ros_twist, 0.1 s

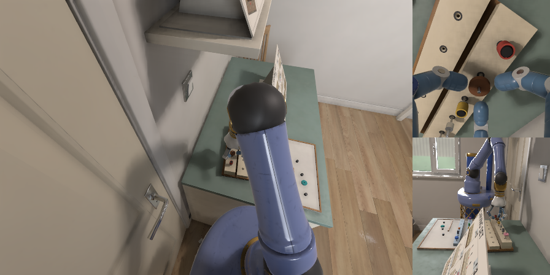R 459 177 81, 0 0 -100, -10 100 0, 34, tips 0 -25 132, 22 12 133, -22 12 133. Base. Camera 11 172 782, 57 17 -80, 28 -96 0

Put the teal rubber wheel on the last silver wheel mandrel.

twist: {linear: {x: 0.008, y: -0.023, z: 0.084}, angular: {x: 0.00, y: 0.00, z: 0.00}}
gripper: {position: 0.035}
thumb: {thumb_x: 0.000, thumb_y: 0.000, thumb_z: 0.000}
index: {index_x: 0.000, index_y: 0.000, index_z: 0.000}
middle: {middle_x: 0.000, middle_y: 0.000, middle_z: 0.000}
cmd_vel: {linear: {x: 0.000, y: 0.000}, angular: {z: 0.00}}
